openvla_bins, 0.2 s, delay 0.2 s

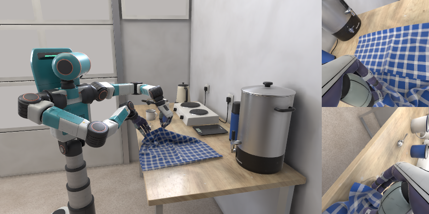R -105 180 1333, 55 83 -12, 11 7 99, 40, tips 15 20 122, 21 75 123, 4 75 123, -12 75 119, -28 77 107. L 19 122 1295, -16 91 37, -85 -32 42, 0, tips 15 -40 123, 21 -53 121, 2 -48 123, -13 -48 119, -28 -50 106. Camera 1478, -2 -96 -28

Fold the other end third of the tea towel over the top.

128 128 128 128 128 128 110 128 128 128 128 128 128 128 128 128 128 128 128 128 128 128 128 128 128 128 128 128 0 128 128 128 128 128 128 128 128 128 128 128 128 128 128 128
